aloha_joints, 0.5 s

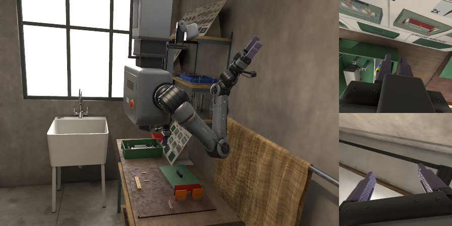R joints 42 7 -21 136 49 -5 -39, 395 -308 962, 26 -46 85, 53 80 27, 94. L joints 13 17 46 65 -25 -86 -28, 385 611 118, 0 0 -100, -8 -100 0, 22. Torso joints 666. Base. Camera -411 -1240 914, 39 89 -25, 92 -38 8
[0.222, 0.298, 0.810, 1.135, -0.436, -1.493, -0.495, 0.23, 0.729, 0.125, -0.372, 2.366, 0.857, -0.092, -0.687, 1.00, 0.666, 0.000, 0.000, 0.000]

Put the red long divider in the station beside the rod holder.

[0.042, 0.036, 0.718, 1.534, -0.432, -1.588, -0.375, 0.23, 0.729, 0.125, -0.372, 2.366, 0.857, -0.092, -0.687, 1.00, 0.666, 0.000, 0.000, 0.000]
